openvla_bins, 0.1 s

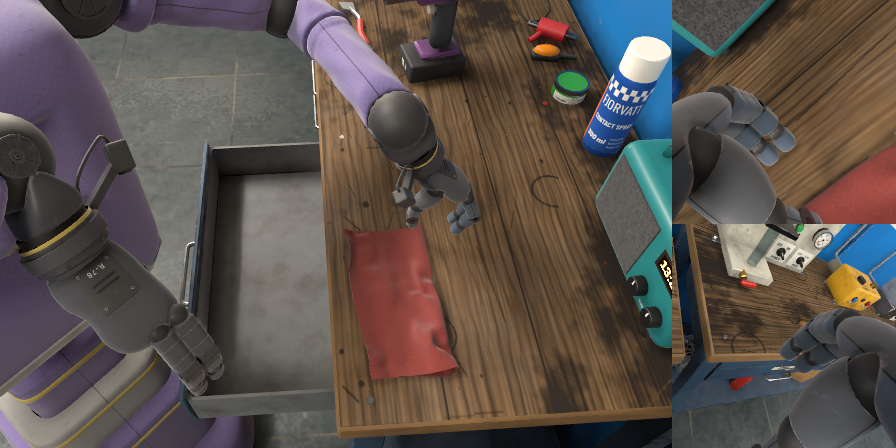R -152 103 515, 0 59 81, 75 54 -39, 83, tips 17 -11 104, 26 92 107, 7 92 107. L 145 -4 836, -16 60 79, -98 -1 -19, 49, tips 16 -8 105, 26 -73 107, 7 -73 107. Camera 1585, -1 -59 -81

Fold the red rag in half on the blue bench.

128 128 128 128 128 128 255 128 128 128 128 128 128 128 128 128 119 127 128 128 131 125 81 128 123 128 128 133 128 128 133 128
